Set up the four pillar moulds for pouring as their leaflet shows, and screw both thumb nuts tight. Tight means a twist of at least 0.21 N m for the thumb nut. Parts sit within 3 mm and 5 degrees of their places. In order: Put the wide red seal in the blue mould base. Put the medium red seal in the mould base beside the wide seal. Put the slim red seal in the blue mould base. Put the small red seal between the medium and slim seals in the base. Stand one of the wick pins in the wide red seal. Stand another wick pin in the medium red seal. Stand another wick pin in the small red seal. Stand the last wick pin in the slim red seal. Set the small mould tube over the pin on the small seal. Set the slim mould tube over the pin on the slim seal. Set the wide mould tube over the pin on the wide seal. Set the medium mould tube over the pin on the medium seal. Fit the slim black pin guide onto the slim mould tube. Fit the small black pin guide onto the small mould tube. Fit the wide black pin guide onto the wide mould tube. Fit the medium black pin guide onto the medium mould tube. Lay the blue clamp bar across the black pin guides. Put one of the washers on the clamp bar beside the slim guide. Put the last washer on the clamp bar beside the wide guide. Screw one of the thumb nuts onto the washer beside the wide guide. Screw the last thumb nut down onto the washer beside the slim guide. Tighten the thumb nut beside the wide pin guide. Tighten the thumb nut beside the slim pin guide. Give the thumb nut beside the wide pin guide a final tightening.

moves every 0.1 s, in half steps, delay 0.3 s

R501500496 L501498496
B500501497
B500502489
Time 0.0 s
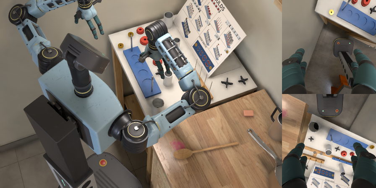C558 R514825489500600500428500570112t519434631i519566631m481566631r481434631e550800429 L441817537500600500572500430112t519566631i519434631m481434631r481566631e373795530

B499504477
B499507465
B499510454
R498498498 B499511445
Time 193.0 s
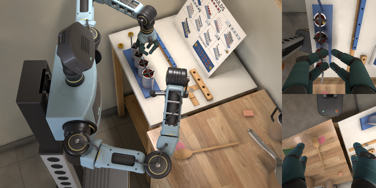C558 R530821432500600500500500600112t519434631i519566631m481566631r481434631e512795364 L508846529502600496593500537009t518514630i519488629m481489630r481511629e438788564

L568594623509496498500
L559584608
L544570583
L529554555
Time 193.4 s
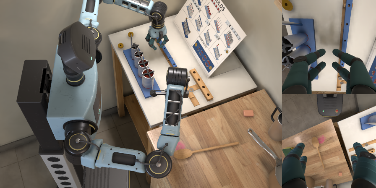C558 R530821433500600500500500600112t519434631i519566631m481566631r481434631e512795364 L521861549500600497592501538016t518516631i519484631m481484631r481516631e445791564

L514536530504500499500
hold
hold
hold
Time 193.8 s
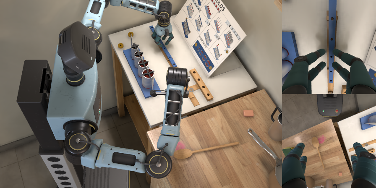C558 R530821433500600500500500600112t519434631i519566631m481566631r481434631e512795364 L528872562500600499592500539016t518516631i519484631m481484631r481516631e453795564

hold
L500506500t500507500i500493500m500493500r500507500
L500512500
L500520500500498500500
L500526498
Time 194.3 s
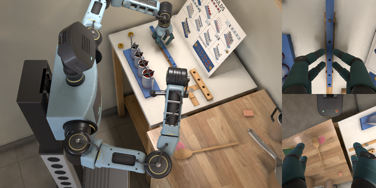C558 R530821433500600500500500600112t519434631i519566631m481566631r481434631e512795364 L528874563500600500592500539016t518516631i519484631m481484631r481516631e455796564

L498528498
L498528500
L498522500
hold
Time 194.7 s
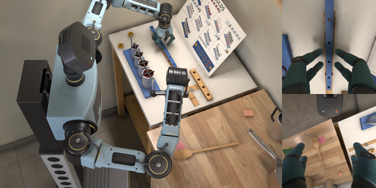C558 R530821433500600500500500600112t519434631i519566631m481566631r481434631e512795364 L529877563500600500592500539029t518523631i519477631m481478631r481522631e456797563

hold
hold
hold
Lt500495500i500505500m500505500r500496500
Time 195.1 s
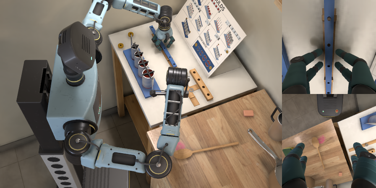C558 R530821433500600500500500600112t519434631i519566631m481566631r481434631e512795364 L529881564500600500592500540030t518523631i519477631m481477631r481523631e457798563

hold
Li500505500m500505500r500496500
Lt500495500i500505500m500505500r500496500
Lt500496500i500505500m500505500r500496500
Lr500496500
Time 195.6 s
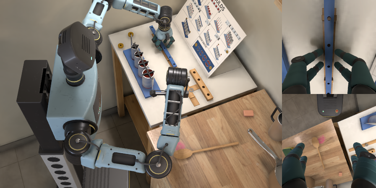C558 R530821433500600500500500600112t519434631i519566631m481566631r481434631e512795364 L529881564500600500592500540024t518519631i519480631m481480631r481520631e457798563

Lt500498499i500505498m500505498r500496499
Lt500493497i500512495m500512495r500489496
L498494498t500489495i500517492m500517492r500484493
L497476495t500490496i500515494m500515494r500486494
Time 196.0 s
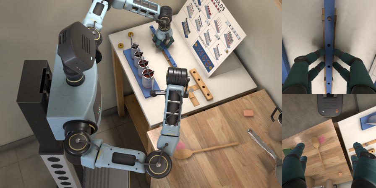C558 R530821433500600500500500600112t519434631i519566631m481566631r481434631e512795364 L529881564500600500592500540016t518516631i519484632m481484632r481516631e457798563

L493452492m500514494
L485420483i500516493m500515493r500485493
L474398468t500490496m500516493
L457390442500502500500
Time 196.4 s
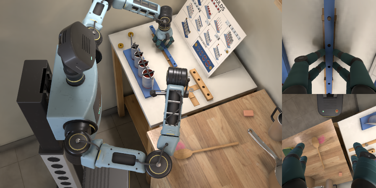C558 R530821433500600500500500600112t519434631i519566631m481566631r481434631e512795364 L529880564500600500592500540013t518515630i519486631m481486630r481515630e457798563

L440392416
L422404394i500517493m500517493r500484494
L412412381500502502500e436472501
L407420376500504502500e441480498
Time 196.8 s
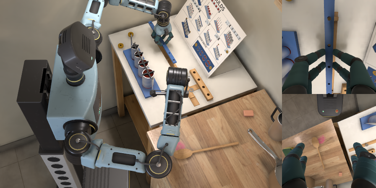C558 R530821433500600500500500600112t519434631i519566631m481566631r481434631e512795364 L526867560501600500592499540013t518514630i519486631m481486630r481515630e451794564

L407426376
L412440385
L421456400
L442486426497502504500
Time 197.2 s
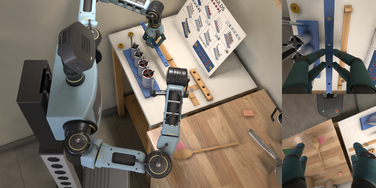C558 R530821433500600500500500600112t519434631i519566631m481566631r481434631e512795364 L514853543501600501592498538013t518514630i519486631m481486631r481515630e440788564

L465510454
L483518476i500516493m500516493r500485493
hold
hold
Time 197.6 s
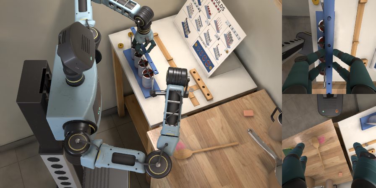C558 R530821432500600500500500600112t519434631i519566631m481566631r481434631e512795364 L502845527501600501593498537013t518514630i519486631m481486631r481515630e435787563

hold
hold
hold
L498506498
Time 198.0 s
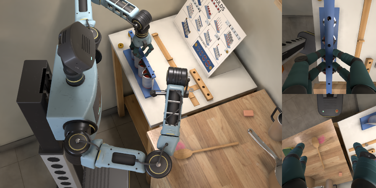C558 R530821433500600500500500600112t519434631i519566631m481566631r481434631e512795364 L500848524500600500593500537013t518514630i519486631m481486631r481515630e435787564

L498514500500502500500
L498518498
L496520497
L496524497
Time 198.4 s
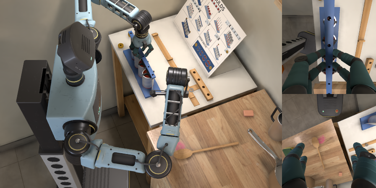C558 R530821433500600500500500600112t519434631i519566631m481566631r481434631e512795364 L500848524500600500593500537013t518514630i519486631m481486631r481515630e435787564

L496530497
L498536498
L498536500
L496526499
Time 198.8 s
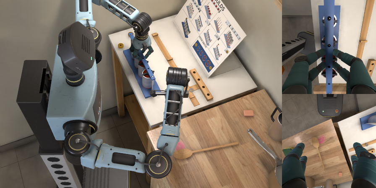C558 R530821433500600500500500600112t519434631i519566631m481566631r481434631e512795364 L500852524500600500593500536013t518514630i519486631m481486631r481515630e435787564

hold
Li500517492r500484493
Lt500489496i500518492m500516493r500482493
Lt500488495m500517492r500481492
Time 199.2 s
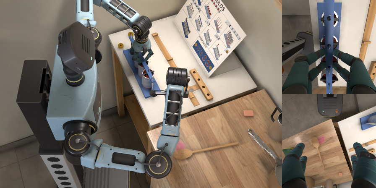C558 R530821433500600500500500600112t519434631i519566631m481566631r481434631e512795364 L500857524500600499593500536013t518515630i519486631m481486630r481515630e436787564

Li500519491m500518492
L498506498502500500500i500518492m500517493
Lt500496499i500509497m500509498r500490497
Lt500516505i500487505m500486505r500512505
Lt500530506i500464505m500463506r500537505
Lt500546501i500460503m500454503r500543503
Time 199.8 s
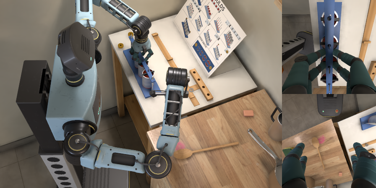C558 R530821432500600500500500600112t519434631i519566631m481566631r481434631e512795364 L500857524501600499593500536012t518515630i519486630m481487630r481515630e436787564

Lt500534498i500459498m500457501r500540501
Lt500523495i500473495m500467495r500528496
Lt500511497m500483496r500516496
Lt500506498m500490497
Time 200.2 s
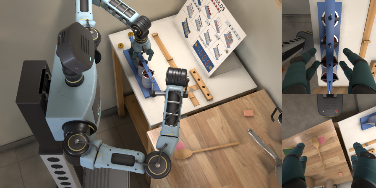C558 R530821432500600500500500600112t519434631i519566631m481566631r481434631e512795364 L500857524500600499593500536078t518550635i519455636m481458636r481544636e436787564

L495494497t500496500i500503499m500503499r500498499
L498476498500506500500t500488499i500511499m500510499r500490499
L507458497500516500500t500489500
L532446486500538500500t500490499i500511499m500510499r500490499
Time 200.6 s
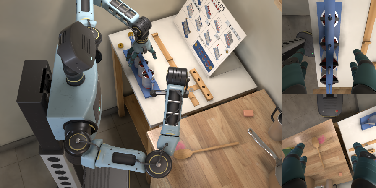C558 R530821433500600500500500600112t519434631i519566631m481566631r481434631e512795364 L500858524500600500593500536112t518566631i519435632m481435632r481564632e436787564

L561452474500560500500t500488500i500511500m500511500r500489500
L592492460500582500500t500488496i500512495m500512497r500488496
L615536450500598500500t500488489i500513490m500512491r500488491
L626572445500610498500t500483482i500515485m500514486r500486485
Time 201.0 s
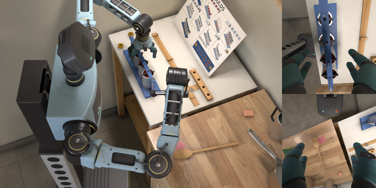C558 R530821433500600500500500600112t519434631i519566631m481566631r481434631e512795364 L502852524500600500597500525088t518552631i519448631m481447631r481553631e437787564

L630590444500616498500t500486484i500515484m500516483r500485483e645564463
L630598444501620496500t500489488i500512487m500513486r500487486
L628598445501622496500t500491494i500509491m500510490r500490491
L617592449501614496500t500491497i500509495m500508494r500491495
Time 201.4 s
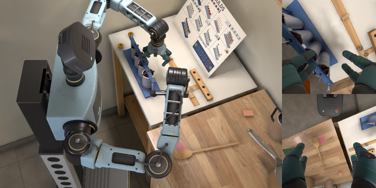C558 R530821433500600500500500600112t519434631i519566631m481566631r481434631e512795364 L520857517499600499597501474053t519533618i519464621m481463622r481537622e457795563

L604582454501602496500t500497499i500508497m500508497r500492497
L577570463501576496500t500496499i500503498m500503498r500498498
L550556474501552496500i500504499m500504499r500496499
L526536485501530496500t500497499i500502499m500502499r500497499
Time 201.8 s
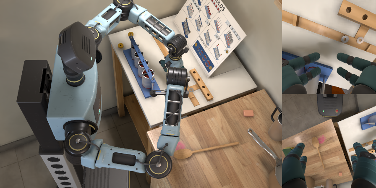C558 R530821433500600500500500600112t519434631i519566631m481566631r481434631e512795364 L540871509498600499563501422029t519522610i519476610m481475610r481524610e477805555

Lt500499500i500502500m500502500r500497500
L502508498t500498499i500503499m500503499r500498499
Lt500500501i500501500m500501500r500499500
L498500498500500498500
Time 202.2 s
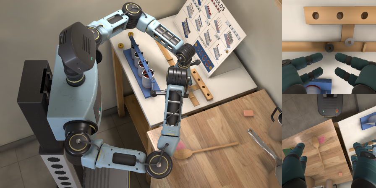C558 R530821433500600500500500600112t519434631i519566631m481566631r481434631e512795364 L549880505499600500538500407023t519519609i519480609m481480609r481520609e486810547

L498500498t500501501
L498500498
L498512500
L498524500
L498534498
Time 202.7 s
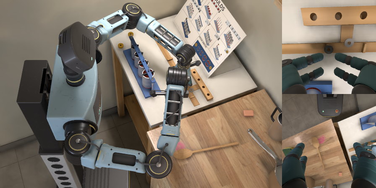C558 R530821433500600500500500600112t519434631i519566631m481566631r481434631e512795364 L549881505500600500537500407021t519519610i519481608m481481609r481519609e487810547

L498534498
L498526500
hold
hold
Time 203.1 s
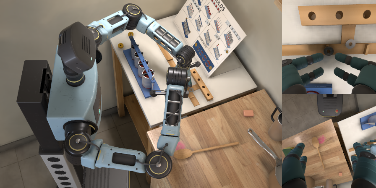C558 R530821433500600500500500600112t519434631i519566631m481566631r481434631e512795364 L549884505500600500537500407021t519519610i519481608m481481609r481519609e487811546

hold
hold
Lt500495499i500504500m500505500r500495500
L498498498
